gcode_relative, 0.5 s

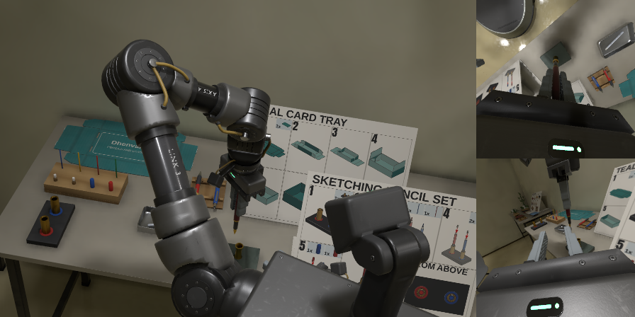R 318 223 925, 32 95 0, 95 -32 -1, 34. L 407 354 944, 0 0 -100, 52 85 0, 13. Base. Camera -545 -5 1950, 71 28 -65, 43 -90 9

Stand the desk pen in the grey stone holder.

T2 G91 G1 X16.4 Y-3.7 Z-35.5 A0.0 B0.0 C0.0 S9.6
